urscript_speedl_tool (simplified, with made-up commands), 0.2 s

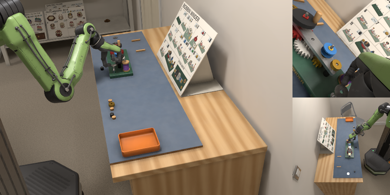R -196 719 1361, 5 99 -9, 88 0 48, 12, tips 17 28 107, 18 64 108, 6 45 64, -10 42 57. Base. Camera 780, -4 55 83, 100 6 0

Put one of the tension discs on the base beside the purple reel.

speedl(in_tool([0.003, -0.006, 0.016, 0.00, 0.00, 0.00]), a=5)
rq_move(255)
set_thumb([0.000, 0.000, 0.000])
set_index([0.000, 0.000, 0.000])
set_middle([0.000, 0.000, 0.000])
set_ring([0.000, 0.000, 0.000])
set_base([0.000, 0.000, 0.00])
